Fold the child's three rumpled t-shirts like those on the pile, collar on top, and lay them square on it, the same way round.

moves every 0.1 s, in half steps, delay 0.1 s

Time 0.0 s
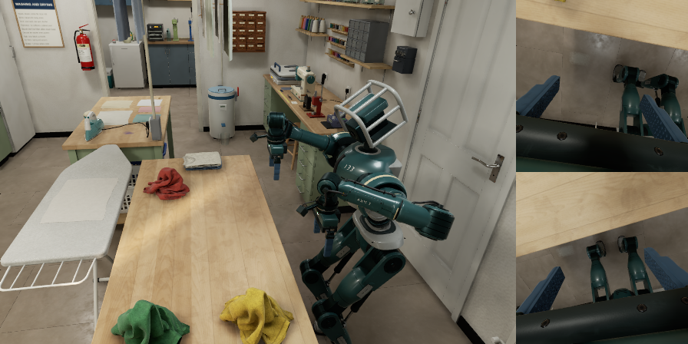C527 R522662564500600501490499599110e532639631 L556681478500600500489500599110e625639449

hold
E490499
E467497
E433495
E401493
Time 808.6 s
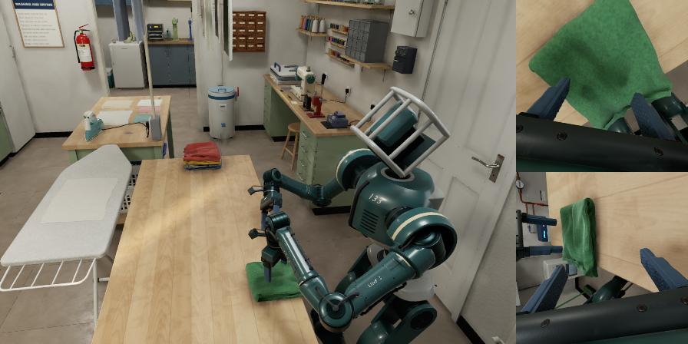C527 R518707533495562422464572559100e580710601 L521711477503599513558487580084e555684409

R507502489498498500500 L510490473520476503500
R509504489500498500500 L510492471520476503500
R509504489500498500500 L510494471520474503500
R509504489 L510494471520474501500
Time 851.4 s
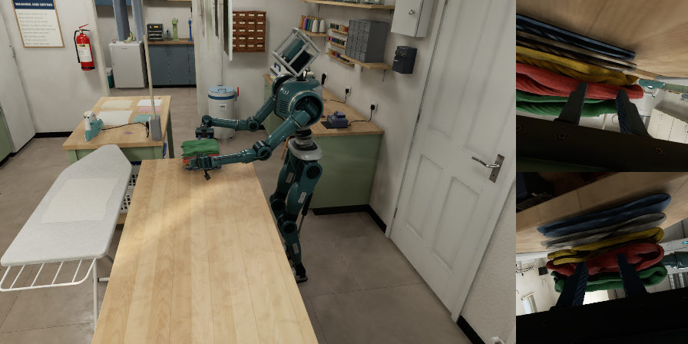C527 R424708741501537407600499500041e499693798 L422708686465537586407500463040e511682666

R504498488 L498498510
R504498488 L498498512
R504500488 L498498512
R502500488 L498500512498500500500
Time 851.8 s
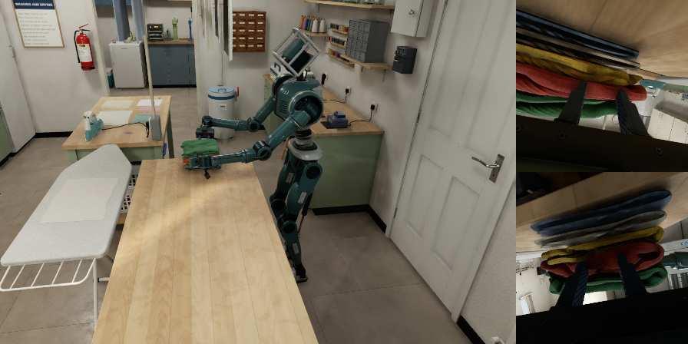C527 R425707739501537407600500501041e499693797 L422708689465537586407500462040e511683667

R500500488 L498500512
R500500490 L498500512
R501498492 L498500510
R501498492 L499500506
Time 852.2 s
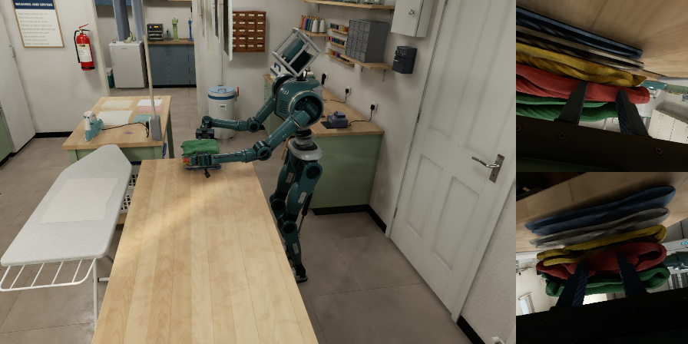C527 R425707737501537407600500501041e499693796 L422708691465537586407500462040e511683668

L499500504
hold
L500500502
hold
hold
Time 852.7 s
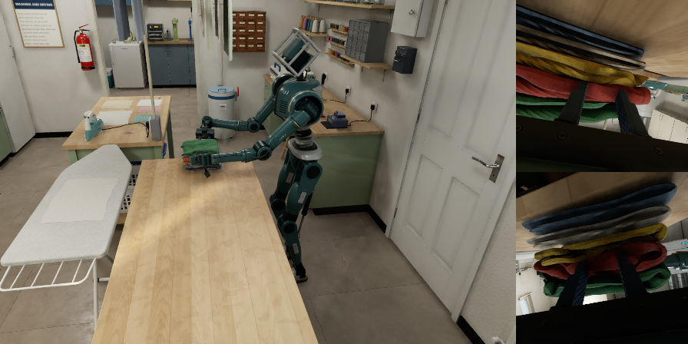C527 R425707736501537407600500501041e499693796 L422708692465537586407500462040e511684669

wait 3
R499500504 L501498496
R499498508 L501498492
R495498517 L503496484
R494498525 L504496476
R493496533 L506494464
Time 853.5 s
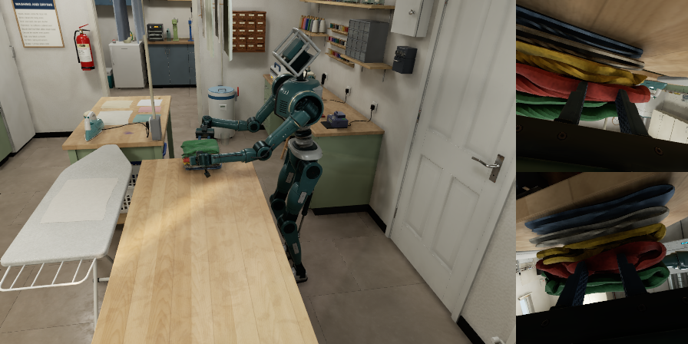C527 R425707738501537407600500501041e499693796 L422708690465537586407500463040e511683668

R494494538 L509494459502500498500
R493496533500500498500 L508494461
R494498527 L505494470
R495498519 L503496482
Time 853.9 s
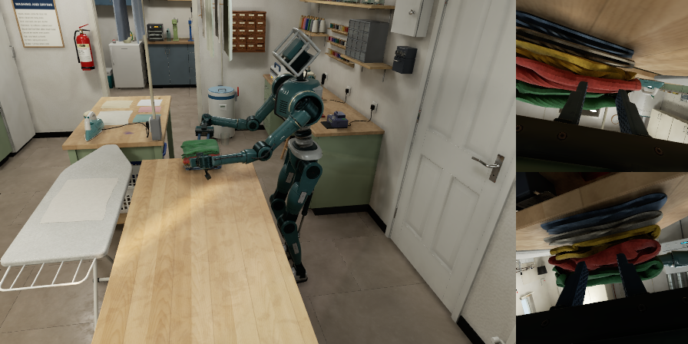C527 R423706745501537407600499501041e498692800 L424706682465537586407501462040e512682664

R498500512 L502496490
R499500506 L501498496
hold
hold
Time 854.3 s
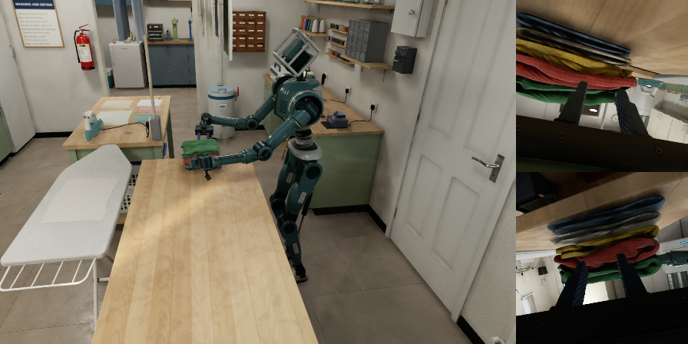C527 R422706748501537407600499501041e497691801 L424705680465537586407501462040e511681662

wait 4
L502500502
hold
hold
hold
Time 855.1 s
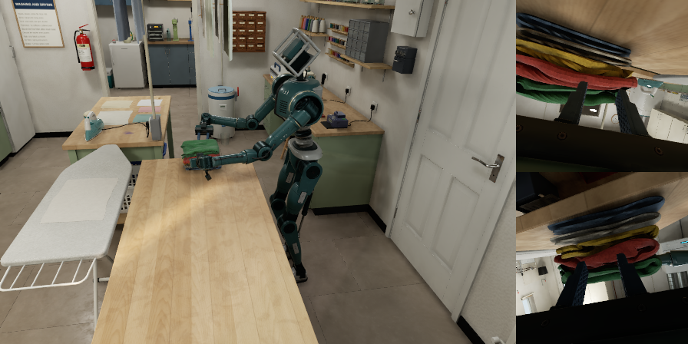C527 R422706748501537407600499501041e497691802 L424706680465537586407501462040e512682663

R500496502500502502540 L504498499498500502540
R499492504502502502540 L512492498495500503540
R501482508505500505540 L521482495493500503540
R502470512509500509540 L530472493489498504540
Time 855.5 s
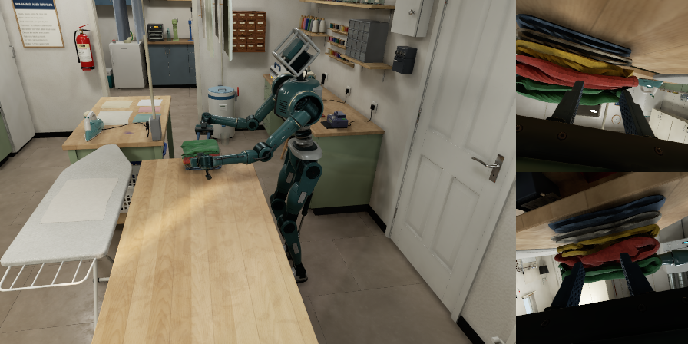C527 R422705748500538407600499500054e498692802 L425705680465538586407499462054e513683663

R505458519510500512540 L542466491485498506540
R510452524514500514538 L554462492482500509538
R516452525514502514500 L564462492482500509500e553536488
R522458526514502514500 L568462493482500509500
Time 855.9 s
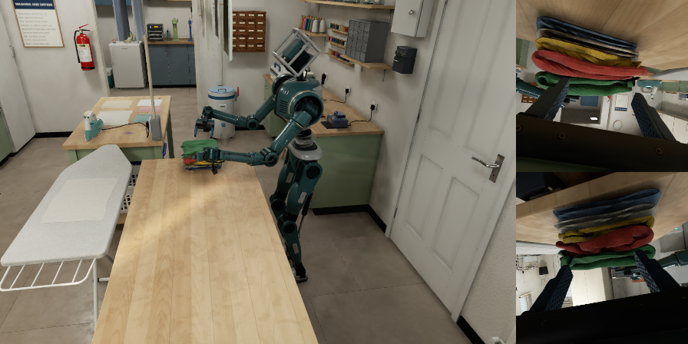C527 R423697752497545411600508500090e498692805 L434698678462545581408491462090e521691663

R530464527512500514500 L570464495482502509500
R540466527512498514500 L569464497484504510500e550520478
R552468527512496514500 L572466495486504510500e560514457
R562470528510496514500 L574470496486504510500e566506444
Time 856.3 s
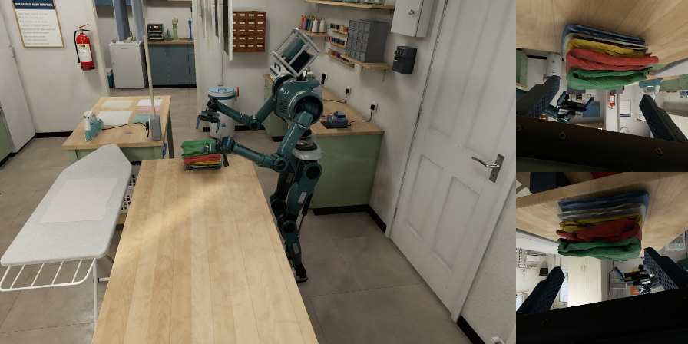C527 R430689758491552415598519501110e502694810 L449690677459553574409479464110e533697660

R569472527510498514500e541514547 L572474495487504508500
R571476527510498514500e543508560 L568476495487502508500e555500460
R571480526508496511500e546502568 L563476496487502508500e556494456
R571482522509496509500 L561478498489504506500
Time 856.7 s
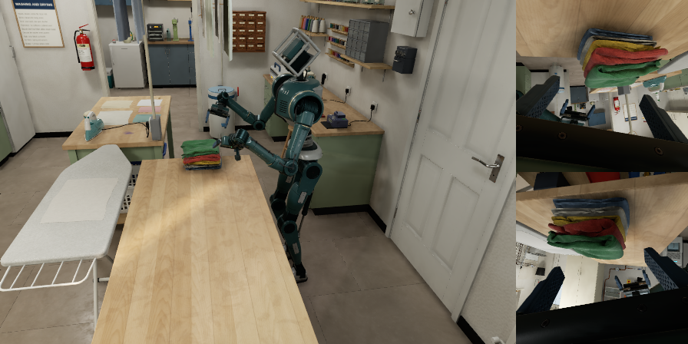C527 R444683764486558420596529504110e510697819 L464684676456558569410470468110e546698650

R562488516507498507500e538502541 L551484500491504505500
R546492514505498507500 L540492500493502505500
R531496509 L528496500
R519498505502498502500 L518498501498500502500
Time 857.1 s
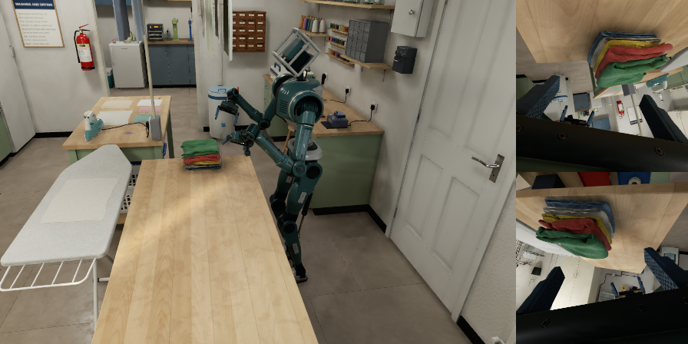C527 R457680768483561423593535507110e519698829 L475681677455561565411464472110e555698646

hold
hold
R500500500
hold
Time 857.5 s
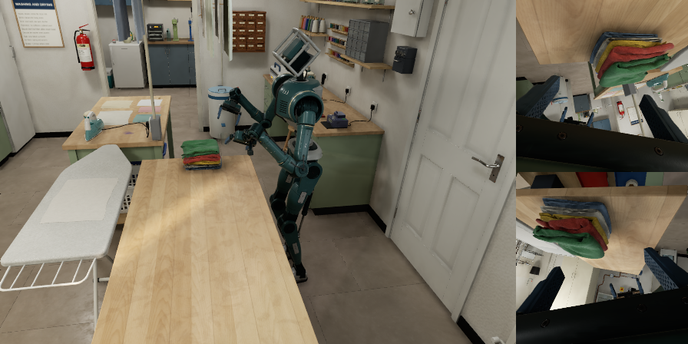C527 R459680769483561423593536508110e521698830 L477680677454561564411463472110e557698646

hold
hold
hold
hold
